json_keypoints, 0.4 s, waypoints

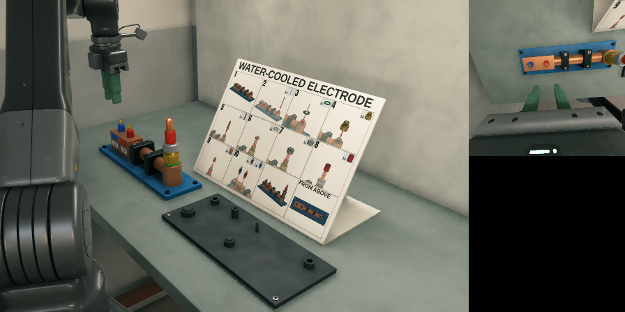R 510 480 179, 1 0 -100, -17 -99 0, 30. Base. Camera -155 -508 555, 68 60 -42, 66 -75 0
{"arm": {"points": [509.7, 479.8, 299.0, 514.5, 504.2, 179.0, 506.2, 455.4, 179.0]}, "base": [0.0, 0.0, 0.000]}

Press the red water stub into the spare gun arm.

{"arm": {"points": [493.8, 481.6, 303.9, 498.3, 506.0, 183.9, 489.7, 456.6, 184.0]}, "base": [0.1, 0.1, 0.000]}
